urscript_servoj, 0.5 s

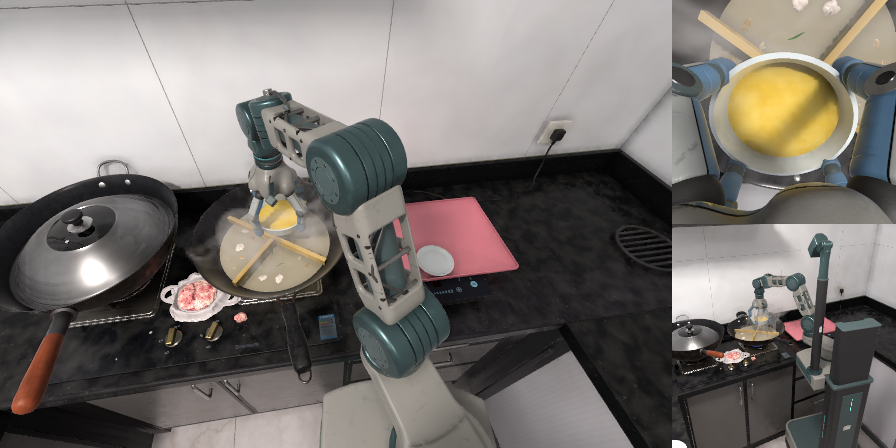R joints -25 -13 22 88 0 71 -17, 535 324 207, 0 0 -100, 57 82 0, 121, tips 0 -70 157, 71 0 158, 0 70 158, -72 0 158. Torso joints 595. Base. Head 2 49. Camera 18 166 757, 66 2 -75, 3 -100 0
servoj([-0.4392, -0.2221, 0.3789, 1.5301, -0.0002, 1.2364, -0.2974])
rq_move(62)
set_thumb([0.000, -0.070, 0.157])
set_index([0.071, 0.000, 0.158])
set_middle([0.000, 0.070, 0.158])
set_ring([-0.072, 0.000, 0.158])
set_torso([0.595])
set_base([0.000, 0.000, 0.0000])
set_head([0.0302, 0.8488])

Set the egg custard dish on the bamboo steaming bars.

servoj([-0.4753, -0.2335, 0.4820, 1.5319, -0.0042, 1.1252, -0.2481])
rq_move(85)
set_thumb([0.000, -0.048, 0.157])
set_index([0.038, -0.002, 0.157])
set_middle([-0.001, 0.037, 0.156])
set_ring([-0.037, -0.002, 0.156])
set_base([0.000, 0.000, -0.0001])
set_head([0.0321, 0.8484])
